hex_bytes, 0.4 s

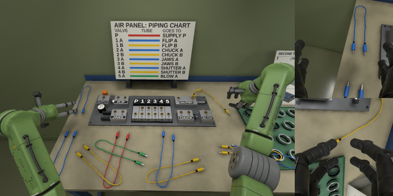R 422 511 480, 0 91 41, -4 -41 91, 21, tips 18 -18 147, 18 19 146, -18 19 146, -18 -18 147. L -419 515 427, -15 64 75, 98 0 20, 126, tips 18 74 147, 18 -74 147, -18 -74 147, -18 74 147. Base. Head 0 46. Camera 636, 0 72 70, 100 0 0

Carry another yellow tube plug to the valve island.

8027E68738BE8324C4D4A800800800800800800800800800800800800800800800800800800000800800800800800800800800800800800800800800800800800
